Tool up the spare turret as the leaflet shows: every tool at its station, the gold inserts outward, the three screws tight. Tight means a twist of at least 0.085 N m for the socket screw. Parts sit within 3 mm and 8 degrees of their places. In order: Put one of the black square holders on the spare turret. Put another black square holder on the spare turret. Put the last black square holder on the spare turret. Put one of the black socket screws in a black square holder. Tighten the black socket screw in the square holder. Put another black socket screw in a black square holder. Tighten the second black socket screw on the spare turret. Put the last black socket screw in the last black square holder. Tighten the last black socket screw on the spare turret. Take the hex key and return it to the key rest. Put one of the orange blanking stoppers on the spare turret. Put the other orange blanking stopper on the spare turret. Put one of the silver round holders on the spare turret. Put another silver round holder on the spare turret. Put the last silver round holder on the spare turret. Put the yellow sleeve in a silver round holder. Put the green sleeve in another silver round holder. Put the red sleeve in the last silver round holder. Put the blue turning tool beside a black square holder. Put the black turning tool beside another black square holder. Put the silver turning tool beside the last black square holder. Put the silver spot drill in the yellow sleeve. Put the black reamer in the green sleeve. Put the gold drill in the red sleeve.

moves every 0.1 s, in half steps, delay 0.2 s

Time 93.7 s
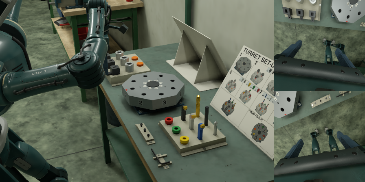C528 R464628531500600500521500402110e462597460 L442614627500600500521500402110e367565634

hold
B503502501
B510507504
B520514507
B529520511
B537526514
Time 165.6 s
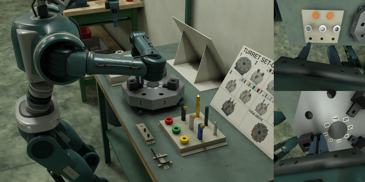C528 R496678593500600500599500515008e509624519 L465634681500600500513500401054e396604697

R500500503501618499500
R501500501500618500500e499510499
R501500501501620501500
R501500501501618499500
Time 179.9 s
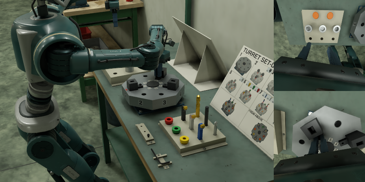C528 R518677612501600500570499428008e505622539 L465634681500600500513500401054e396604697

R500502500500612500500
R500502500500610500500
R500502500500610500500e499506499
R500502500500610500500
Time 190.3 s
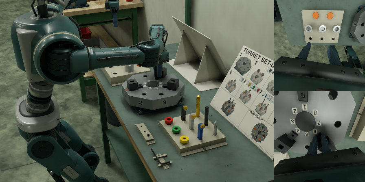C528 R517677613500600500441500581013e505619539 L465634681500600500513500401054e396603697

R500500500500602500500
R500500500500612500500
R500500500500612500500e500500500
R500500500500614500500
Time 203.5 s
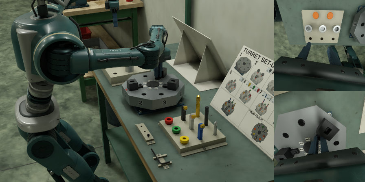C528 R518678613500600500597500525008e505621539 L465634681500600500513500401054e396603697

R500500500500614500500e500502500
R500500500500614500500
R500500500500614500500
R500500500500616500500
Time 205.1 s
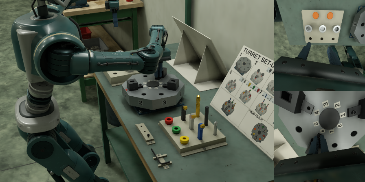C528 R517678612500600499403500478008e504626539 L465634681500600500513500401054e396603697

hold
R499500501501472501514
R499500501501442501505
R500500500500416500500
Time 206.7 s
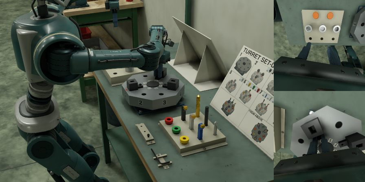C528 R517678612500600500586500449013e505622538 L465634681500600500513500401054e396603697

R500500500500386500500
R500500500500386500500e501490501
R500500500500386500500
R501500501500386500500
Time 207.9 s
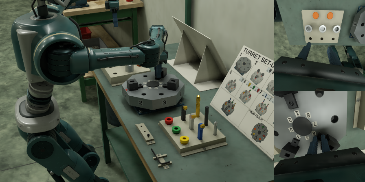C528 R517678613500600500458500591013e505619538 L465634681500600500513500401054e396603697

hold
hold
hold
R500500500500526500486e500496497
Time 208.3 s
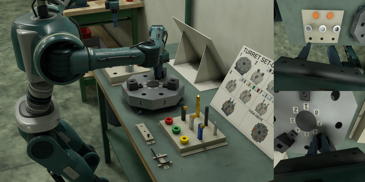C528 R517678613500600500437500578013e505619539 L465634681500600500513500401054e396603697

R500500500500556500500
R500500500500584500500
R500500500500604500500e500502500
R500500500500614500500
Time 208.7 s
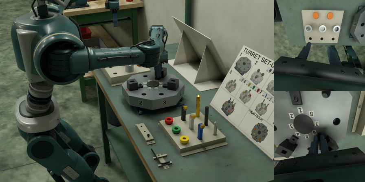C528 R517678613500600500461500592008e505619538 L465634681500600500513500401054e396603697

R500500500500614500500e500502500
R500500500500616500500
R500500500500616500500e500500500
R501500499500614500500
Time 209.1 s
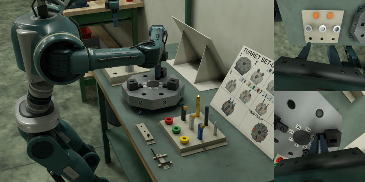C528 R517678613500600500543500590007e505620538 L465634681500600500513500401054e396603697

R501500499500614500500
R501500499500614500500
R500500500500614500500e500498500
R500500500500614500500
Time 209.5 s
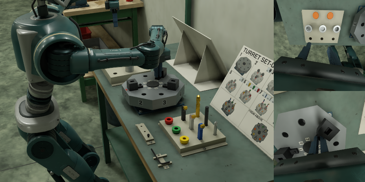C528 R518678613500600500596500527008e505621538 L465634681500600500513500401054e396603697

R500500500500614500500
R500500500500614500500
R500500500500614500500
R500500500500616500500e499504499
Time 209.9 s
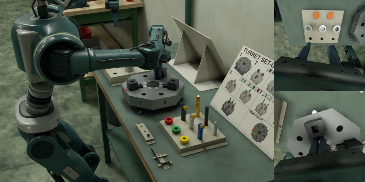C528 R518678613500600500583499445007e505621539 L465634681500600500513500401054e396603697

R500500500501616501500
R500500500501614501500
R500500500500614500500e500502500
R500500500500616500500
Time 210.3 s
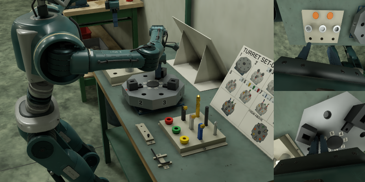C528 R517678612500600500513500401007e505623539 L465634681500600500513500401054e396603697

R500500500500616500500
R500500500500614500500
R500500500500612500500e499506501
R500500500500592500500
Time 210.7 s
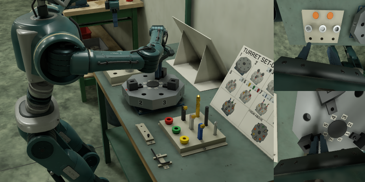C528 R517678612500600500433500426007e504624538 L465634681500600500513500401054e396603697

R500500500500570500500
R500500500500538500500
hold
hold
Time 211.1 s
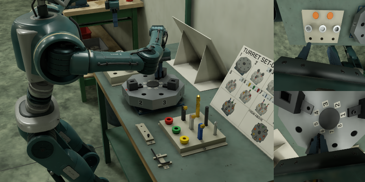C528 R517678612500600500402500478007e504626539 L465634681500600500513500401054e396603697

hold
R500500500500474500514
R500500500500444500506
R500500500500416500500e503488500
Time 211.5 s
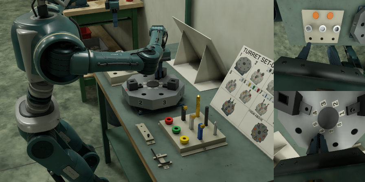C528 R517678612500600500402500478009e504626539 L465634681500600500513500401054e396603697

R498500504500396500500
R499500501500386500500
R497500503500386500500
R500500500500384500500e501492499
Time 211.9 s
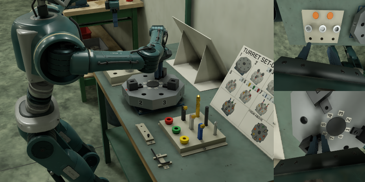C528 R517678612500600500436500423013e504624538 L465634681500600500513500401054e396603697

R500500500500384500500
R499500501501384501500
R499500501500386500500e503488503
R500500500500386500500
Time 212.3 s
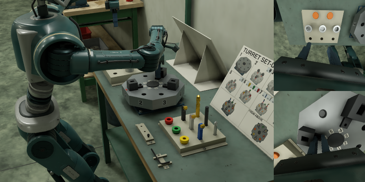C528 R517678612500600500517500402013e505623538 L465634681500600500513500401054e396603697

R500500500500384500500
R501500499500386500500
R501500499500386500500e501490501
R500500500500386500500
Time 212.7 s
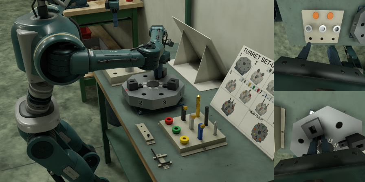C528 R517678612500600500586500449013e505622538 L465634681500600500513500401054e396603697

R500500500500386500500
R500502500500386500500
R500500500500386500500
R499500501500384500500e500492500
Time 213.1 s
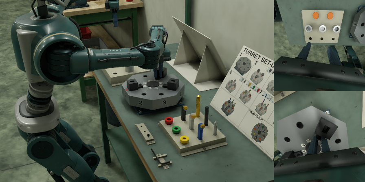C528 R517678612500600500595500531013e505621538 L465634681500600500513500401054e396603697

R497500503500384500500
R500500500501384499500
R500500500500384500500e500494497
R501500499500386500500
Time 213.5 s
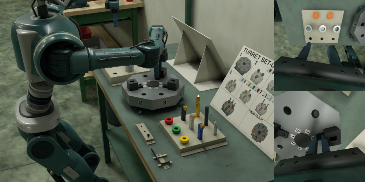C528 R517678613500600500538500592013e505620539 L465634681500600500513500401054e396603697

R501498501500390500500
R499500501500408500500
R500500500500430500500
R500500500500460500500
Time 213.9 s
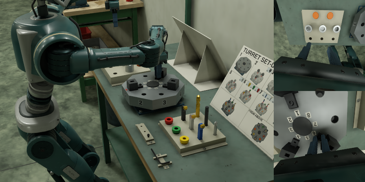C528 R517678613500600500458500591013e505619538 L465634681500600500513500401054e396603697

hold
hold
hold
R500500500500526500486e500494497
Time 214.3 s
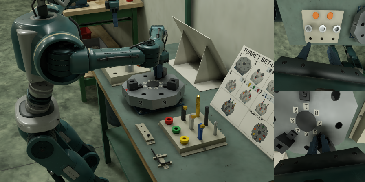C528 R517678613500600500437500578013e505619539 L465634681500600500513500401054e396603697

R500500500500556500500
R500500500500584500500
R501500501500604500500e500500500
R501500501500614500500
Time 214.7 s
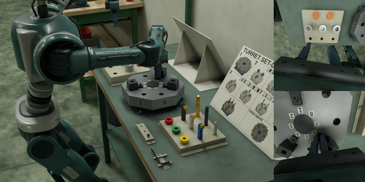C528 R517678613500600500461500592008e505619539 L465634681500600500513500401054e396603697

R500500500500614500500
R500500500500614500500
R501500499500614500500e500504500
R501500499500614500500
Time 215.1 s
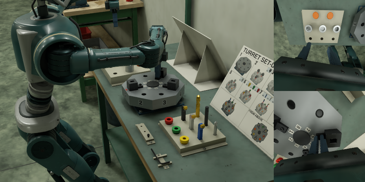C528 R517678613500600500543500590007e505620538 L465634681500600500513500401054e396603697

R501502499500616500500e500502500
R500502500500614500500
R500502500500614500500
R500502500499614501500e499504499
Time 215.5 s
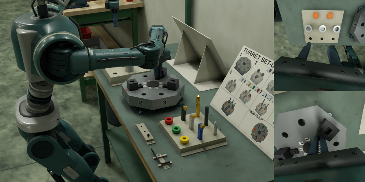C528 R518678613500600500596500527007e505620538 L465634681500600500513500401054e396603697

R500502500499614501500
R500502500500614500500
R500502500500614500500e500502500
R500502500500614500500
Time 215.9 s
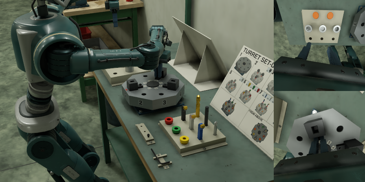C528 R518678613500600500583500444007e505621539 L465634681500600500513500401054e396603697

R500502500500614500500
R500500500500614500500
R499500501500616500500e499506501
R499500501500616500500
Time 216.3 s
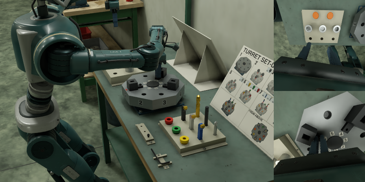C528 R517678612500600500513500401007e505623539 L465634681500600500513500401054e396603697

R499502501500614500500
R499502501501614501500e500504500
R500502500501614501500
R500502500500594500500
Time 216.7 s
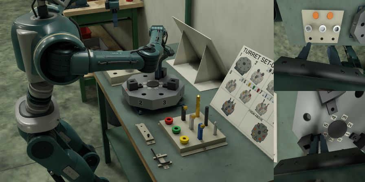C528 R517678612500600499434500425008e504624539 L465634681500600500513500401054e396603697

R500502500500572500500
R500502500500540500500
hold
hold
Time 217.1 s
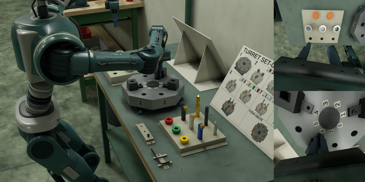C528 R517678613500600501402500478008e504626538 L465634681500600500513500401054e396603697

R500500500500500500515
R500500500500500500506
hold
hold
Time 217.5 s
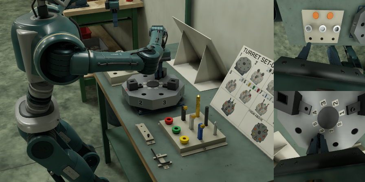C528 R517678613500600501402500481012e504626538 L465634681500600500513500401054e396603697

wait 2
R500486500
R499468499500498500512
R499440496500496500500
R499418490500494500500
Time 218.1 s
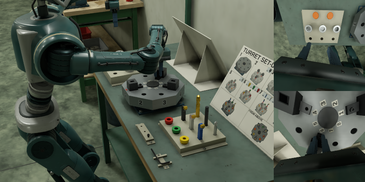C528 R517676613500600500402500481014e504625538 L465634681500600500513500401054e396603697

R496400473501482499500e515448472
R491404447500468500500
R489430419500452500500
R484466399500440500500e521472400
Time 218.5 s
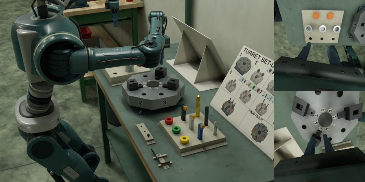C528 R516658608500600500404500471026e506618536 L465634681500600500513500401054e396603697

R483502386499432501500e514484384
R481526385499428501500
R481540385499428501500
R483544384499430501500
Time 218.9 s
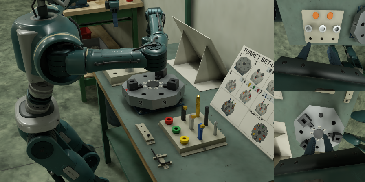C528 R513653586500600500427501432026e510612515 L465634681500600500513500401054e396603697

R483546381499430501500
R483548384499430501500
R484548382499430501500
R484546382499430501500e439502384
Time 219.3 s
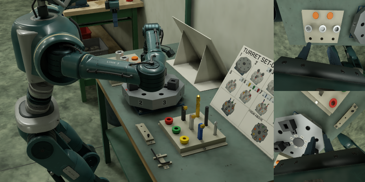C528 R509662561500600501471501404026e507618490 L465634681500600500513500401054e396604697

R483544384499430501500e429500391
R481546388499432501500e422502401
R483560398499436499500
R485574412499444499500
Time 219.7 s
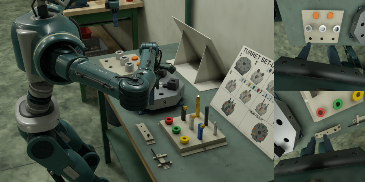C528 R506672536500600500523500403026e494619465 L465634681500600500513500401054e396603697

R490584440499462501500
R494584467499478501500
R499564487
R499540496
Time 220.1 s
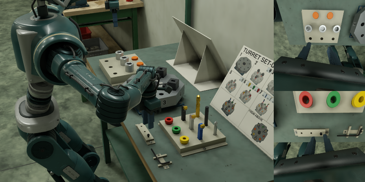C528 R503688520500600500555500416026e479620450 L465634681500600500513500401054e396603697

R500518500
hold
hold
R500500500
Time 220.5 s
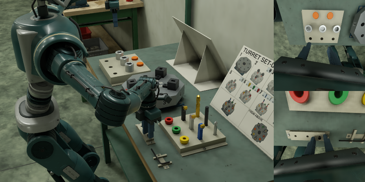C528 R503696519500600500557500418026e479622450 L465634681500600500513500401054e396603697

R500500500500500500474
hold
hold
hold
hold
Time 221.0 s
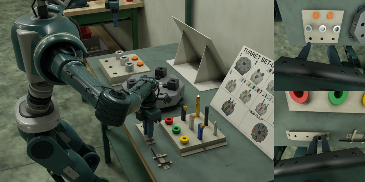C528 R503696519500600500557500418010e479622451 L465634681500600500513500401054e396603697

hold
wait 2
R501486499
R501468501500498500500
R504442516500486500500
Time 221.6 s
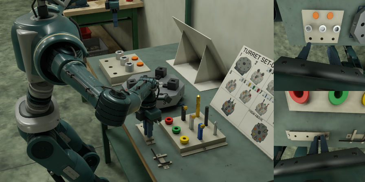C528 R503696519500600500557500418008e479622451 L465634681500600500513500401054e396603697

R509426533500472500500
R520424561500452500500
R528432584500434500500e571498565
R528444595500424500500
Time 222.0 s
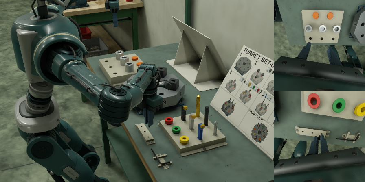C528 R505683524500600500568500427008e481621452 L465634681500600500513500401054e396603697

R526454594500424500500
R525462593500424500500
R526468594500424500500
R525474593501424499500
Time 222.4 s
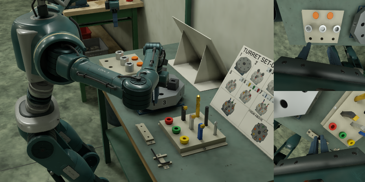C528 R511671544500600500597500475008e496620468 L465634681500600500513500401054e396603697

R528476593501422499500
R529480591501422499500e530486590
R528486590501424499500e523484588
R528492590501424499500e516490587
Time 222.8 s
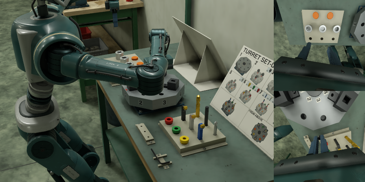C528 R517665564500600500595500532008e506620488 L465634681500600500513500401054e396603697

R526502591501424499500e511496589
R525520584501432499500e504502579
R522538570501442499500
R515542541501464499500
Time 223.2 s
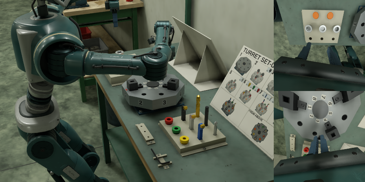C528 R522664584500600500563500578008e510617508 L465634681500600500513500401054e396603697

R507538519501482499500
R504522504
R500508500500500500500
hold
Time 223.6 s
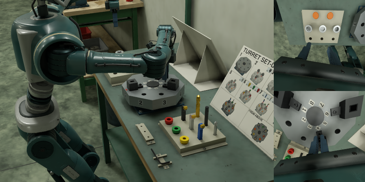C528 R525672592500600500542500591008e509620518 L465634681500600500513500401054e396603697

hold
R500508497
R500514497
R501518499
R500518500
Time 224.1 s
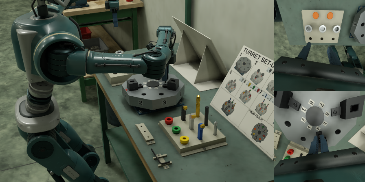C528 R525673592500600500543500590008e509621518 L465634681500600500513500401054e396603697

R500518500
R500514500
R500508500
hold
